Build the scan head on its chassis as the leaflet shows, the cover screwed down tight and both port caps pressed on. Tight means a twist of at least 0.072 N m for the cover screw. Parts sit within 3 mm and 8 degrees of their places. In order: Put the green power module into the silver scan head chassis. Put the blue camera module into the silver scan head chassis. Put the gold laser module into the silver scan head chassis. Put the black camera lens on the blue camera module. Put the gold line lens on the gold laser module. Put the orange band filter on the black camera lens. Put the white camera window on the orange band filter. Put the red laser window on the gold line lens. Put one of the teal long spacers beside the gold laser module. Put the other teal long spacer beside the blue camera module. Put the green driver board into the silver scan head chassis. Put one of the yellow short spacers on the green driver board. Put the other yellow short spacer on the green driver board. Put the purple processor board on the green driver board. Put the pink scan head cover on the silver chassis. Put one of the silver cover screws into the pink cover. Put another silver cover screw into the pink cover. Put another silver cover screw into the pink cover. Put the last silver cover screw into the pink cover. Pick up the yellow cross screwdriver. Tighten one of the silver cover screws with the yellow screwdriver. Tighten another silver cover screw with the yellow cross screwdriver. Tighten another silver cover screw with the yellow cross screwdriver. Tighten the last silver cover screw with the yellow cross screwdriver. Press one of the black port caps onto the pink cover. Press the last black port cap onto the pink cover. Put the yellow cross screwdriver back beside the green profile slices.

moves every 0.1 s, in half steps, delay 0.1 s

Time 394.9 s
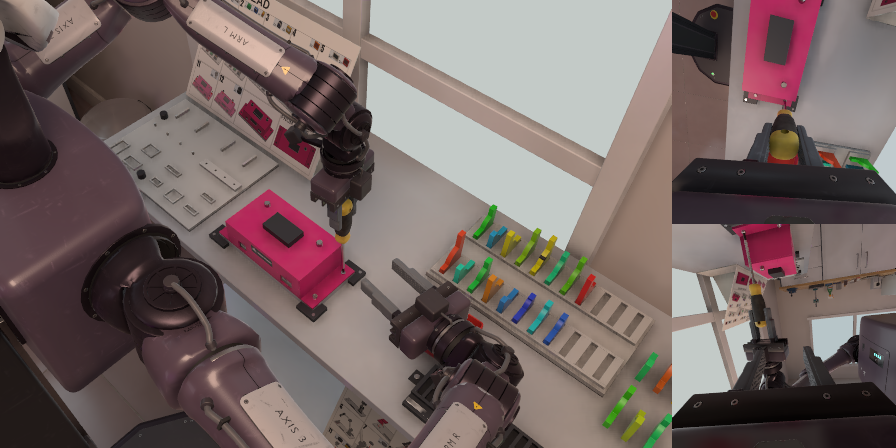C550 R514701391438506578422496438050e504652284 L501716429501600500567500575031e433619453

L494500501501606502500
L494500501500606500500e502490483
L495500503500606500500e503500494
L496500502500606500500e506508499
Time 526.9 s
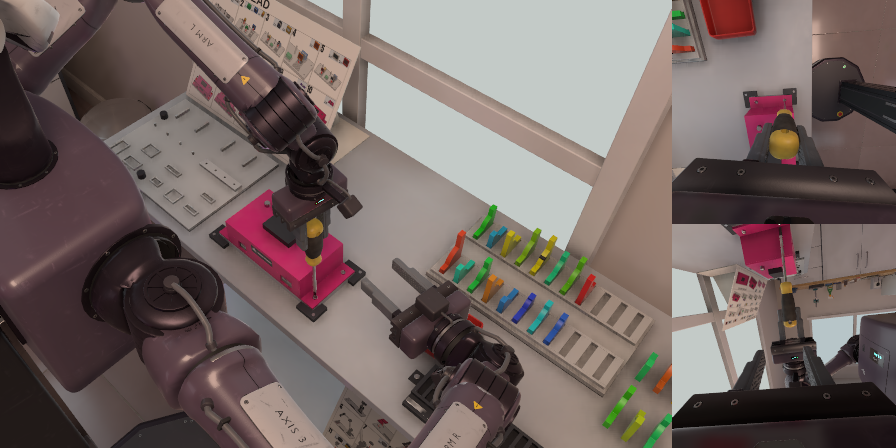C550 R515701391438506578422496438050e504652284 L489714416500600500428500430031e429612452

L495498498500388500500
L495498498500388500500e507522510
L495500498500388500500
L496500497501388502500
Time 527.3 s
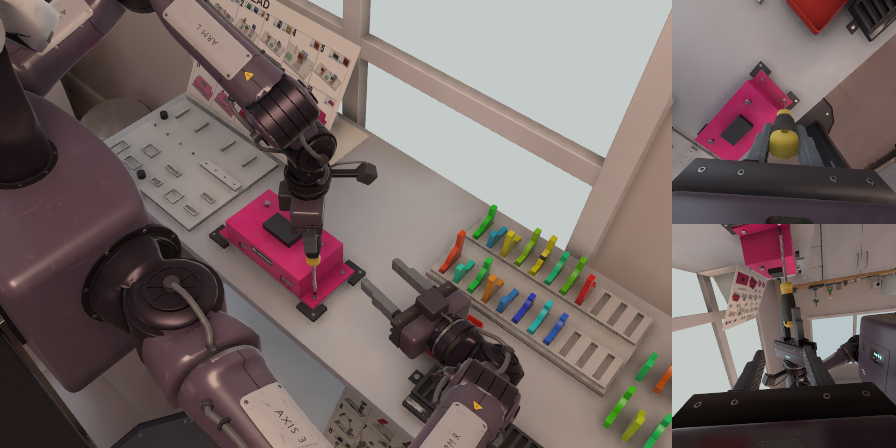C550 R514701391438506578422496438050e504652284 L488714416500600500505500400031e430618457

L496498497501386502500e507514501
L496498497500388500500e504502495
L496498497500388500500e503498496
L496500497500388500500e503500496
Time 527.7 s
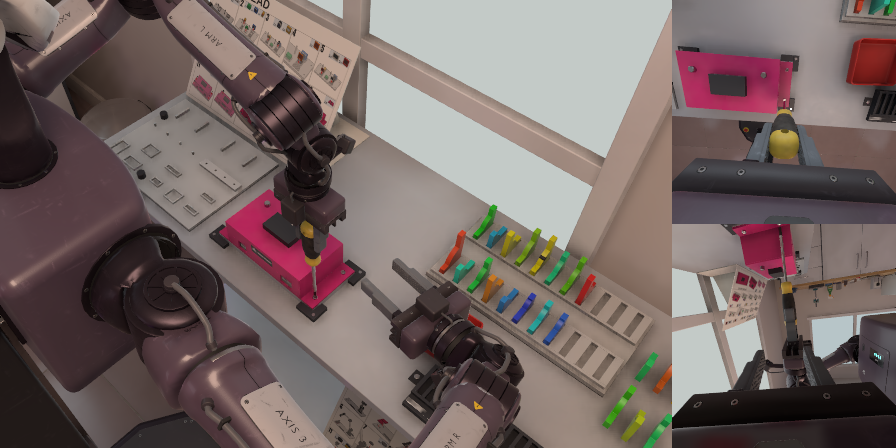C550 R515701391438506578422495438050e504652284 L488714416500600500579500439031e431621458

L498500496500388500500e506504494
L498498496500388500500e505500493
L499498498500386500500e504504495
L498500501500388500500e505502493
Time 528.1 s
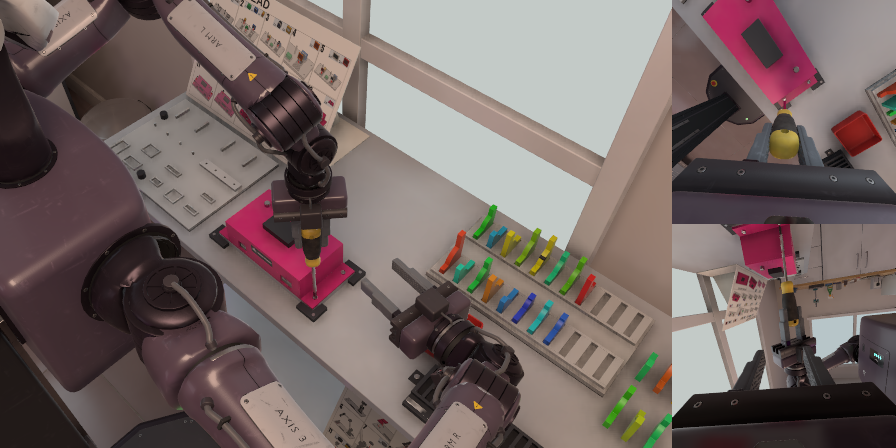C550 R514701391438506578422495438050e504652284 L489714415500600500598500519031e432621458

L498498501500388500500e505506497
L500498500500388500500e506504494
L498500501500394500500e505508497
L498498501500434500500
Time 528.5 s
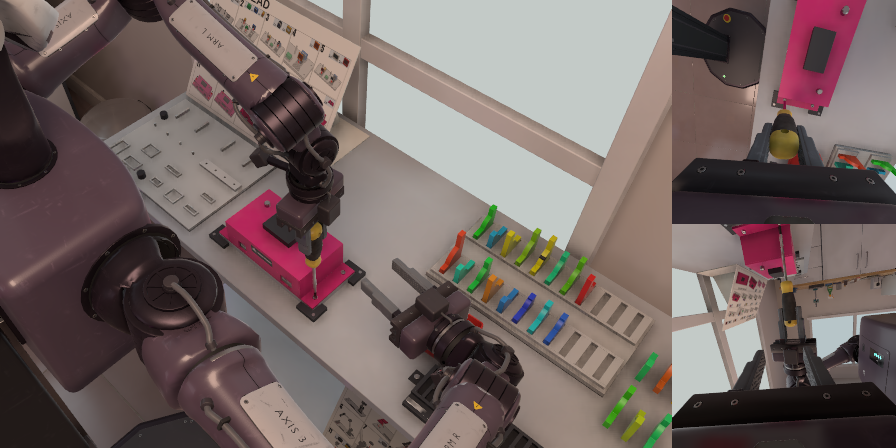C550 R514701391438506578422496438050e504652284 L489715415500600500550500586031e432622458

L496498500500476500500
L496498500
hold
hold
L497504499
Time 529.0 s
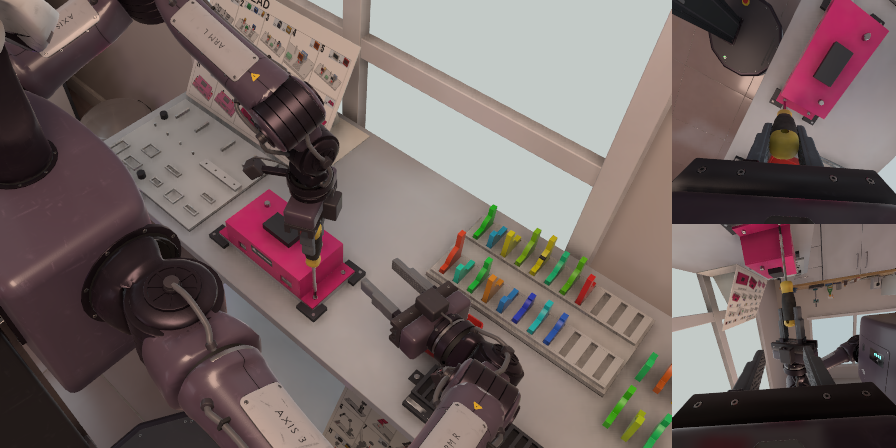C550 R514701391438506578422496438050e504652284 L489715415500600500532500595031e432623458

L497510499500510500500
L495508498500548500500
L493502499499586498500
L491500500499604498500e496470484
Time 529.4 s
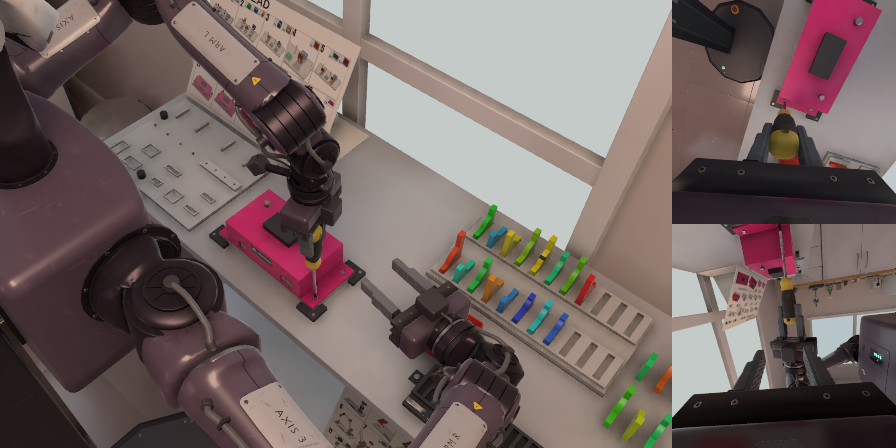C550 R514701391438506578422496438050e504652284 L489716415500600500554500584031e432623458

L493500499500608500500e496466480
L493500499500608500500
L494500501500608500500
L495500503500608500500e497470472
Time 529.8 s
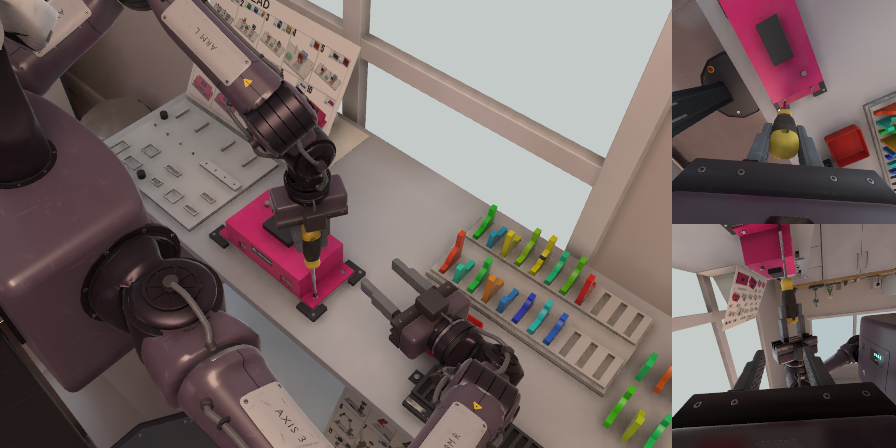C550 R514701391438506578422496438050e504652284 L488716415500600500598500518031e431616455

L495500503500608500500
L496500502500608500500
L496500502502608499500
L498500501502608499500e500472462
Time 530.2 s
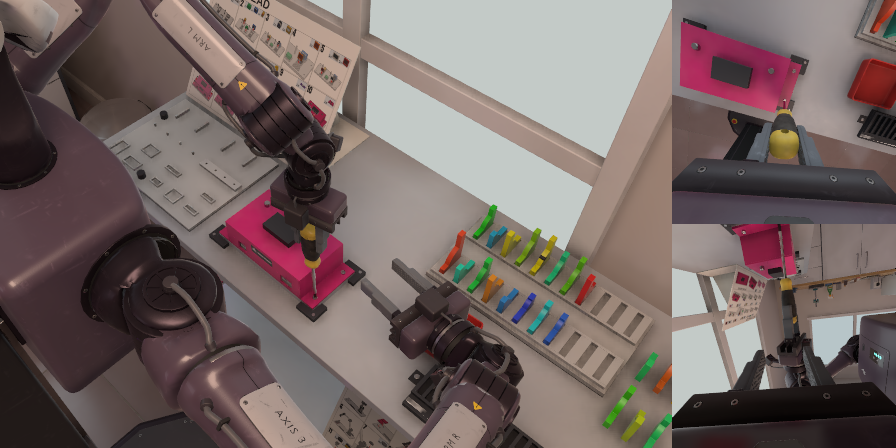C550 R514701391438506578422496438050e504652284 L488716416500600499580500440031e429610450

L499500503500608500500
L498500501500608500500e502492483
L498500501501608497500e505504497
L498500501499608498500e505508502
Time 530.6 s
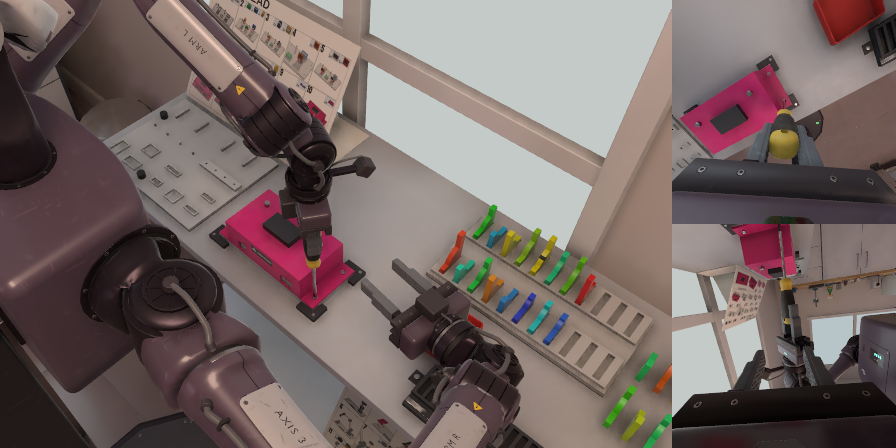C550 R514701391438506578422496438050e504652284 L489716416500600500510500401031e428605444

L501500502499608498500e505508502
L500500500499608498500e505504497
L501500497499608498500e506504494
L501500497499608498500e505506497
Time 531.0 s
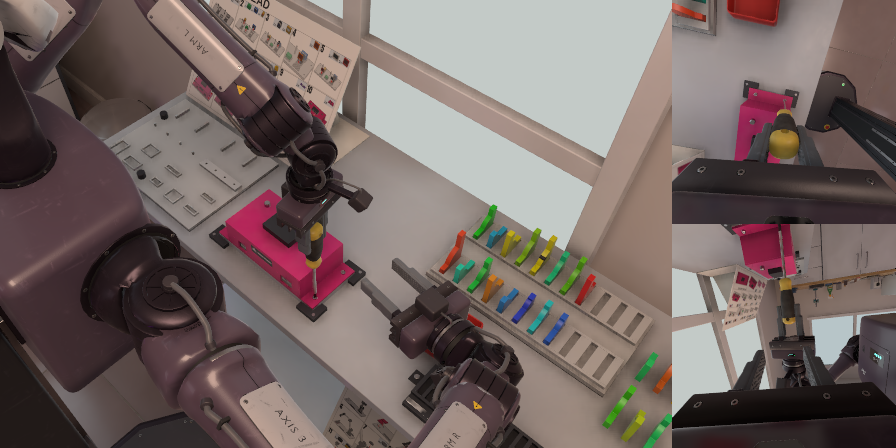C550 R514701391438506578422496438050e504652284 L489716416500600500434500425031e429605444

L501500497499608498500e506510503
L498500496497608499500e506510506
L498500496497602499500e504504498
L498500496497564499500
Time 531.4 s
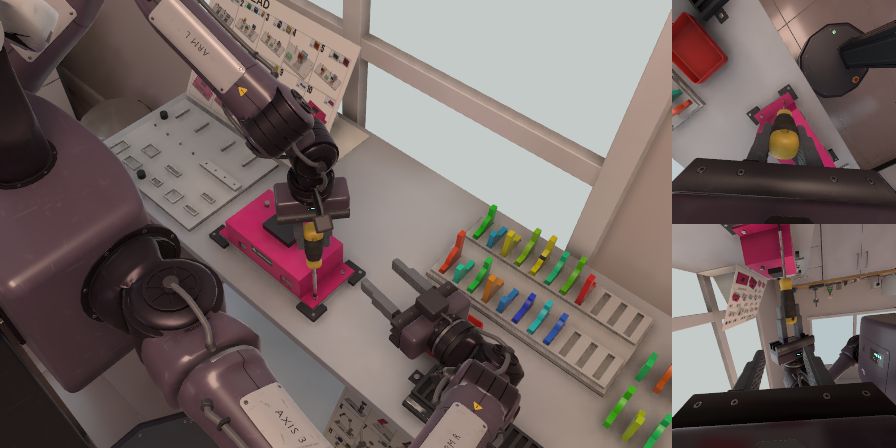C550 R514701391438506578422495438050e504652284 L489716416500600500400500496031e429605444

hold
hold
hold
L497500499497498499500
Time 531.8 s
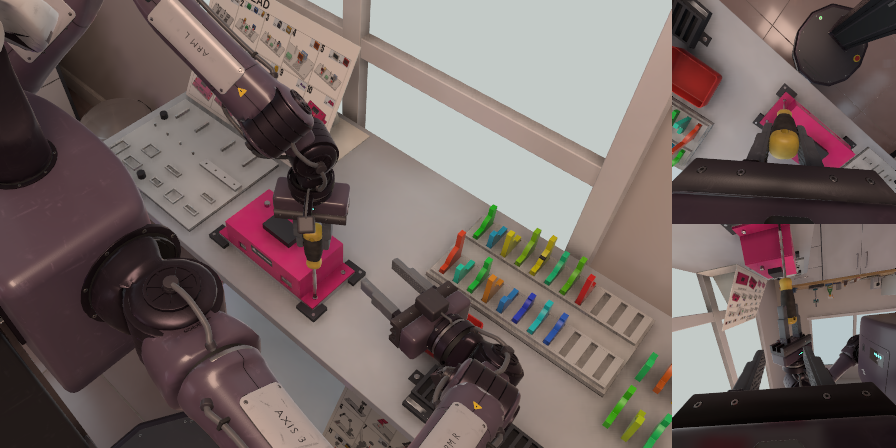C550 R514701391438506578422496438050e504652284 L489716416500600501401500514031e429605443

L497500499497494499500
L496500497497494499500
hold
hold
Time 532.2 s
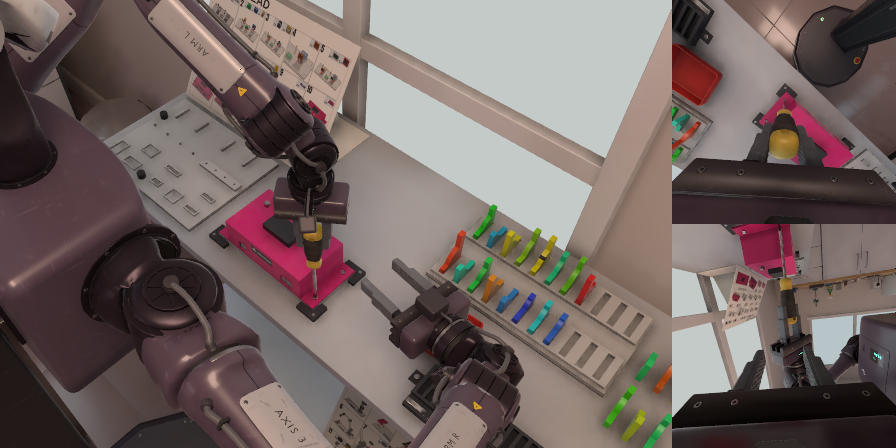C550 R514701391438506578422496438050e504652284 L489716416500600500401500511031e429605444

L497488499
R496498500 L497472499
R490498507 L497452499
R484498517501502497500 L496438502500496500500
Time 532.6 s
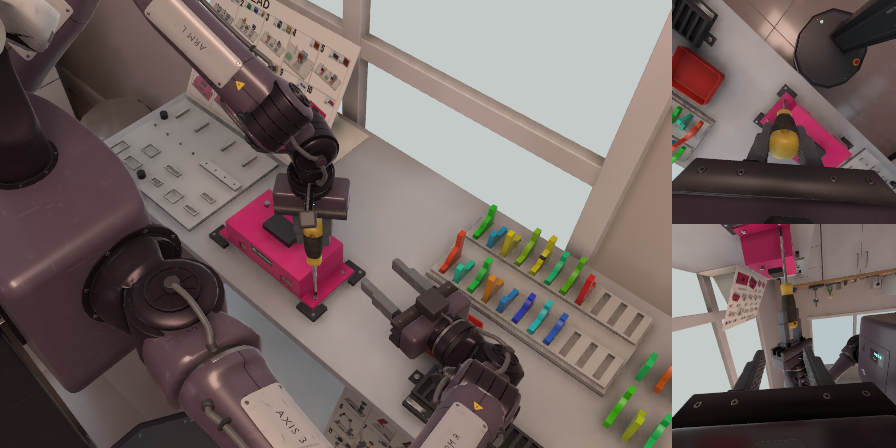C550 R514701391438506578422495438050e504652284 L490712416500600499401500511031e428604444

R471498538501504497500 L497432515500480500500
R458498557502506499500 L497436529500458500500
R452498567504506498500 L497454545499436498500
R453498568503508496500 L500472555499424498500
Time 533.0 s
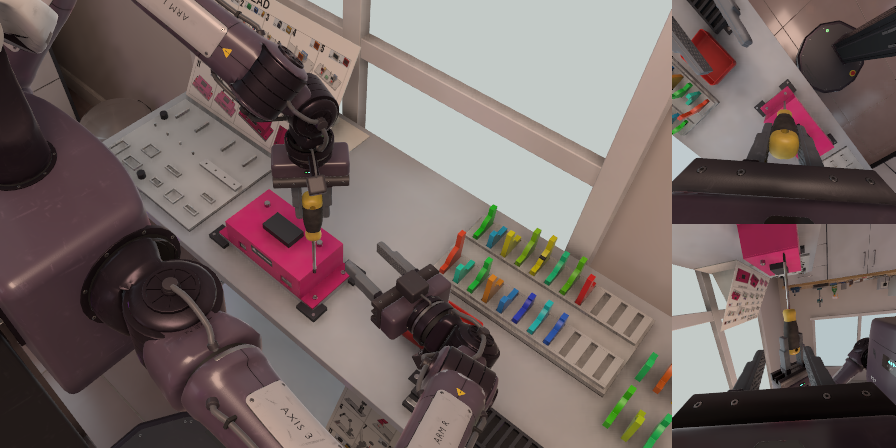C550 R508701401440505580420497440050e507652285 L490699420500600499401500489031e422599446

R453500568503508496500 L499488546499438498500
R453498561504506498500 L497496524500462500500
R465498541502506499500 L496498509500484500500
R480498522
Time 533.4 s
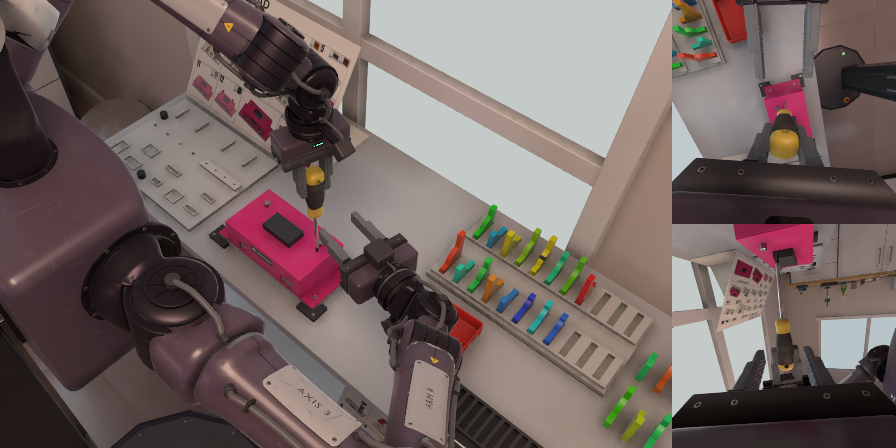C550 R498701415444505583417500444050e513653292 L490697428501600498413500451031e419600452

R489498508
hold
hold
hold
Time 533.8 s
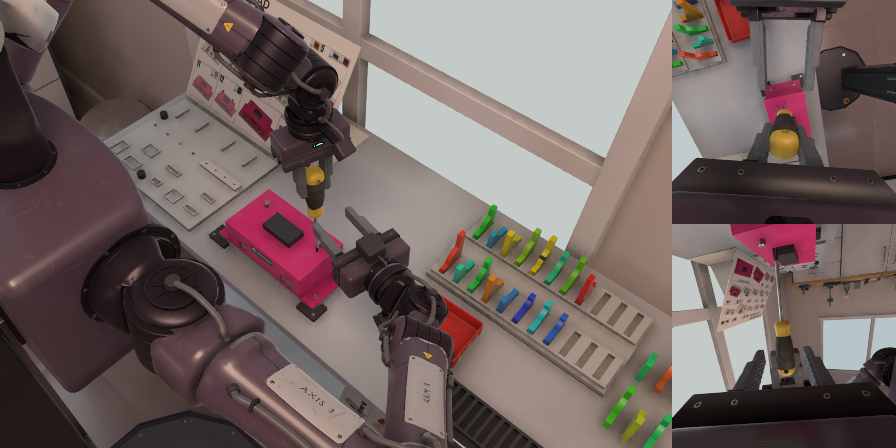C550 R497701417445505583417500445050e514654294 L490696428502600499413501451031e419600452

R496498505
R491500509
R484500520499500498500
R478500530
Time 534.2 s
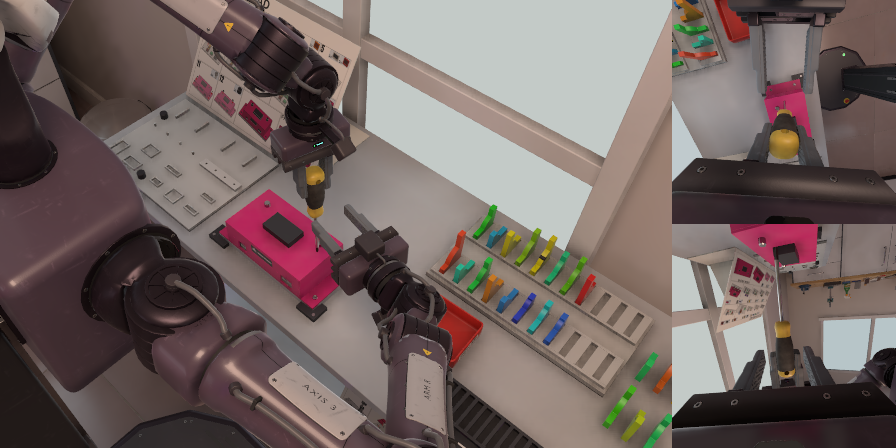C550 R496701419445505583416500445050e515654294 L490697428502600499413501451031e419600452

R475500534
R474502532497502499500
R476502531
R477500528 L496498497
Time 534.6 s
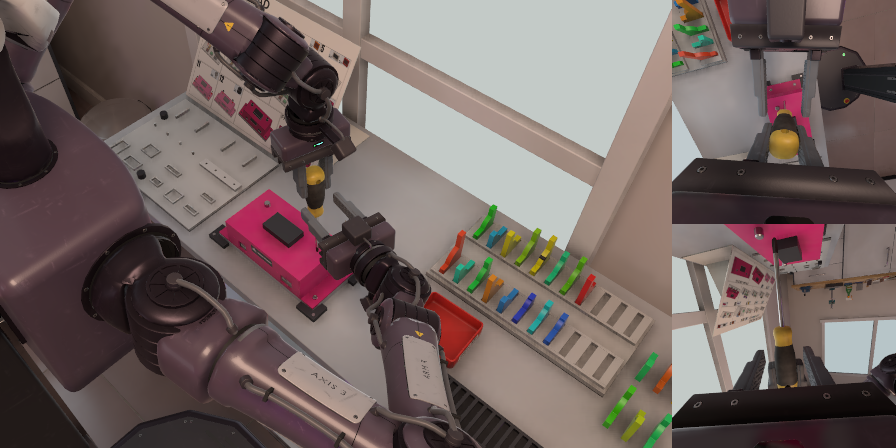C550 R491702426446506584416500446050e519655300 L490697428501600498413501451031e419600452

R482500521499500498500e515500528
R487500514e512496518
hold
hold
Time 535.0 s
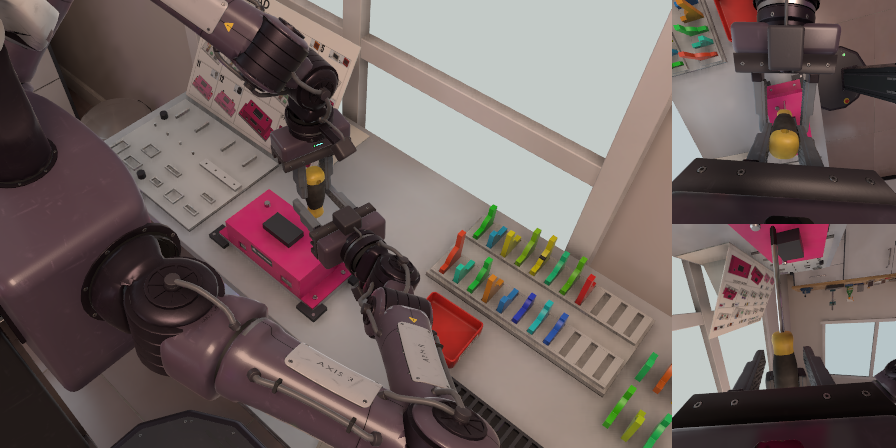C550 R488702430446507584416500445050e522655305 L490697428502600499413501451031e419600452

hold
R497498499500500500460
R497498499500500500460
R496498502500500500460
hold
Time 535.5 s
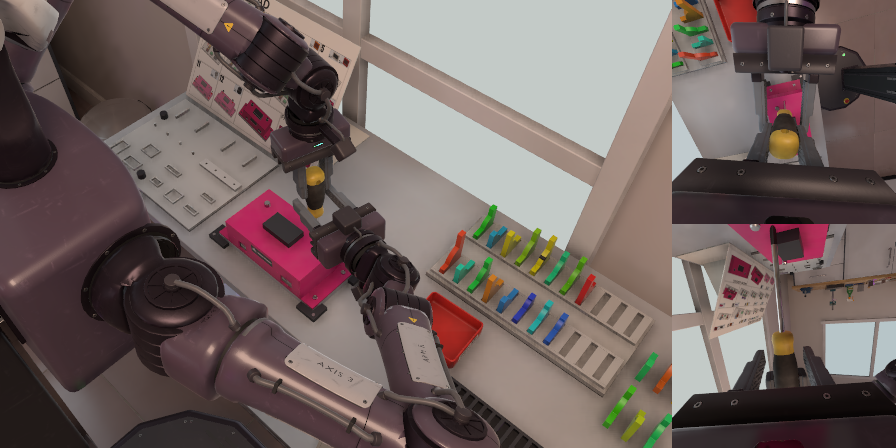C550 R489702430446507584416500446050e522655305 L490697428501600499413501451031e419600452

R497500499500500500460
R497500499500500500465
hold
hold
hold
R497498499
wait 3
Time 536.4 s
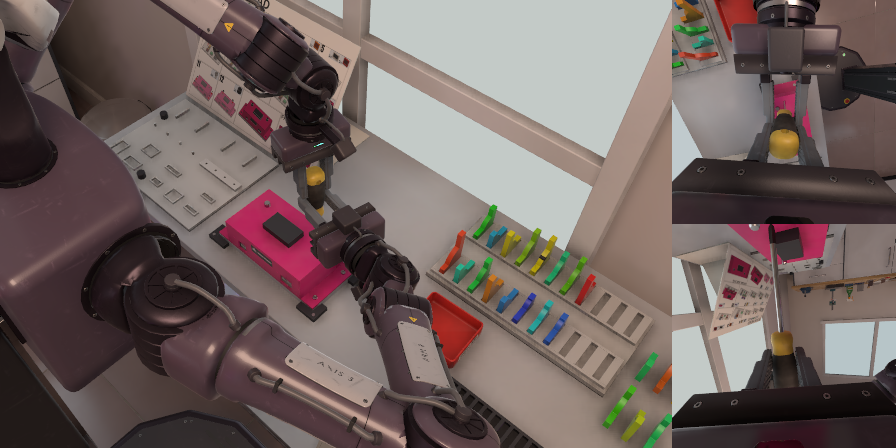C550 R488702430445507584416500445030e522655305 L490697428502600499413501451031e419600452

hold
L496498500500498500519
hold
hold
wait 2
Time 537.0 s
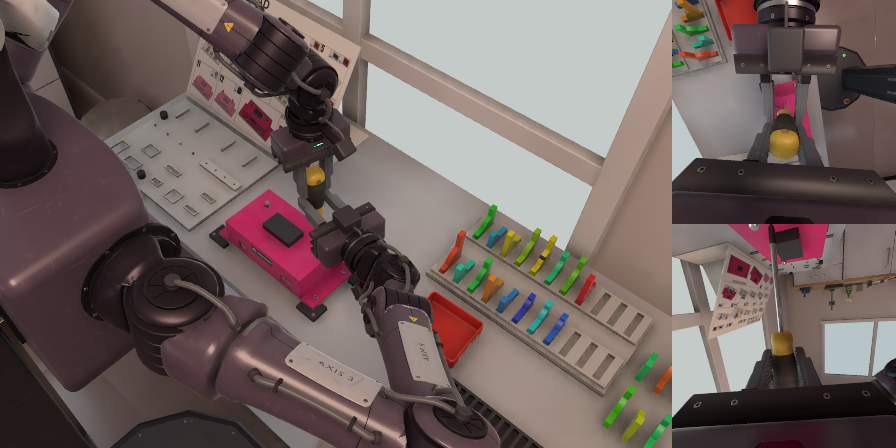C550 R488702430445507583416500445030e522655305 L490697428502600499413501451031e419600452

hold
hold
hold
L492500506
L485500519
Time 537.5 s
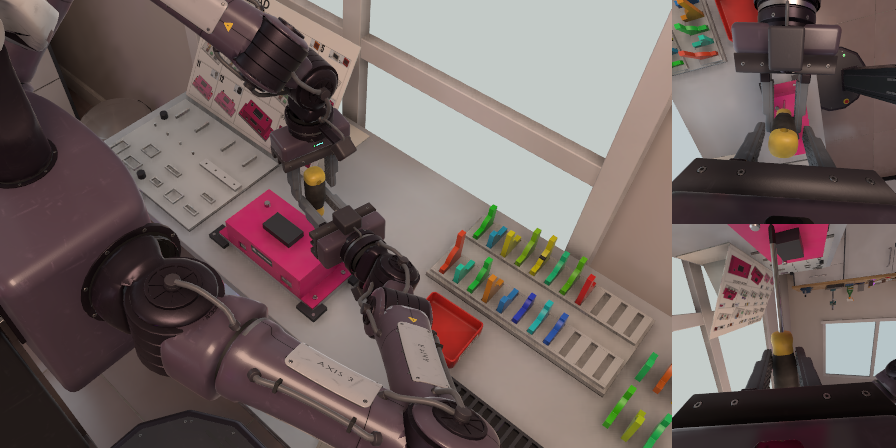C550 R489702430446507584416500446030e522655305 L490697428502600499413501451050e419600452

L470502546
L449508579500498500500
R498500501497502499500 L428520604500494500500
R502502499496504500500 L413534617500488500500
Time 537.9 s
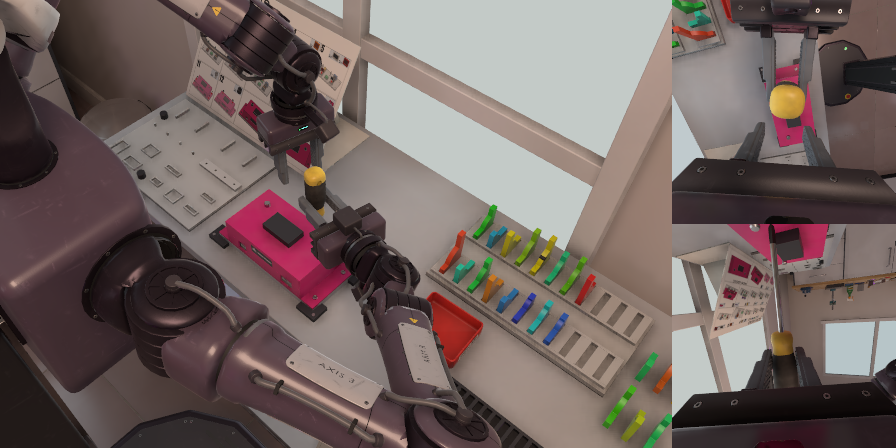C550 R489702430446507584416500446030e522655305 L482698441502600499414501450050e412599459

R511506492485510501500 L406544613500484500482
R527514483471518502500 L410550603501484502500e433534565
R543520475461526503500 L415552595501484502500e433560574
R553526472452532503500 L418552593501482502500e426582578
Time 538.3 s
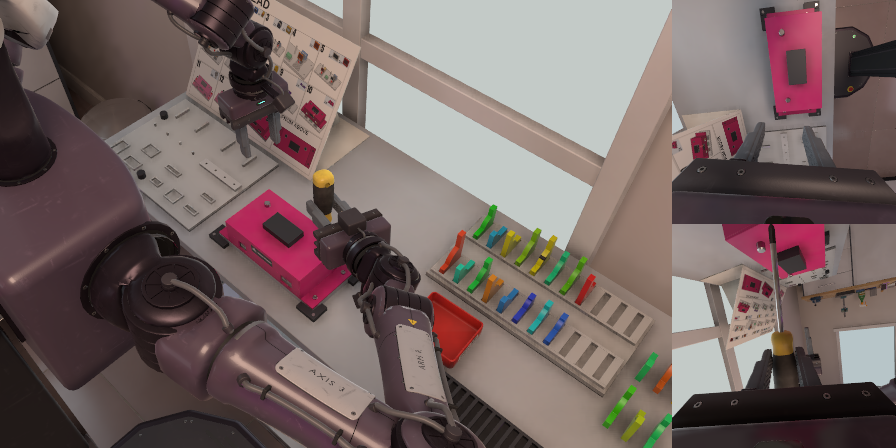C550 R493705428455520587411491456030e519654300 L463708465501600499420500440050e396604473

R555528471447534503500 L416554597501482502500e421586565
R554530469446536504500 L415554600501482502500e421576547
R553528467446536504500 L416554597503482501500e427562530
R554528465447534503500 L417552594503482501500e431556519
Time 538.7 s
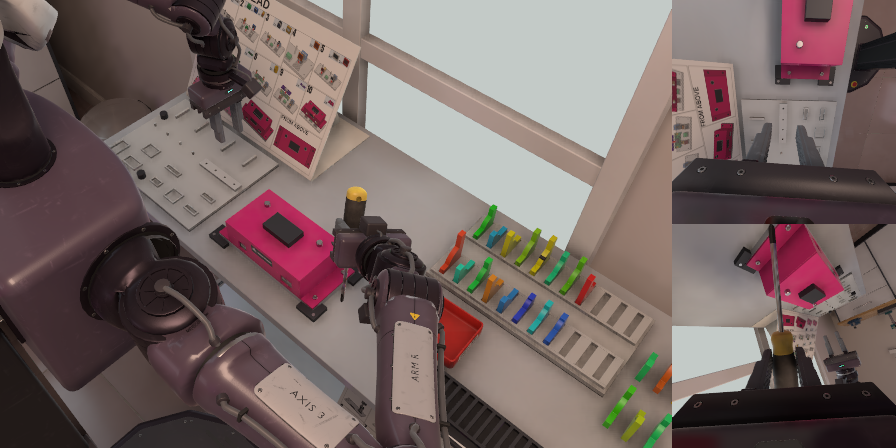C550 R506711421476553581404476488030e513652292 L445720487501600499429500430032e378621488

R553528463447534503500 L417552594501482502500e437556513
R554526462446536504500 L419552595500482500500e443554508
R554524462446536504500 L419552595500484500500e452544503
R552524461446536504500 L417552594503484501500e464544501
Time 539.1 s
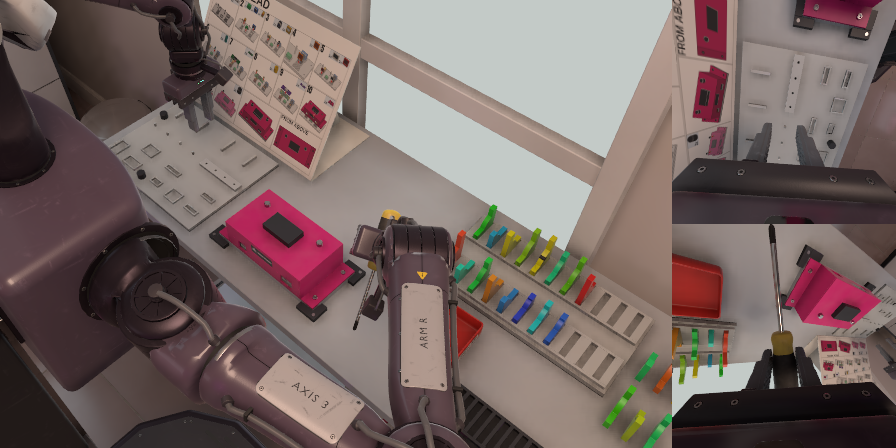C550 R518718413493581558406475524030e517650297 L428732508501600499439499421032e362633491

R551524459446536504500 L417552594503482501500e473542501
R550524458446534506500 L418556593502482499500e485542501
R546520459450532504500 L422554592500484500500e497538504
R539516463454530504500e525464593 L426550582501484502500
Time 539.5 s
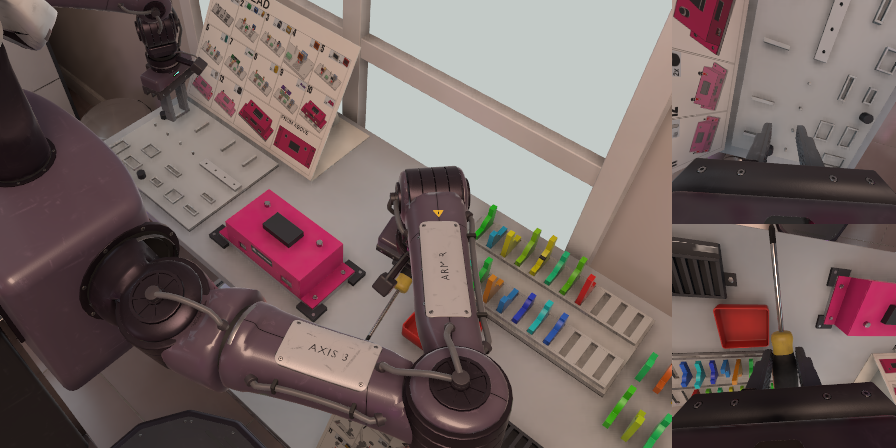C550 R530723404500597523418487555030e525645312 L410745529500600499450499414032e355642491

R529512473465524503500e516464577 L445536563503488501500
R516506483478514501500e509474554 L467520536503494501500
R505502488e503484530 L485506515502496499500
R502500492498500501500e501496515 L494498501502498499500
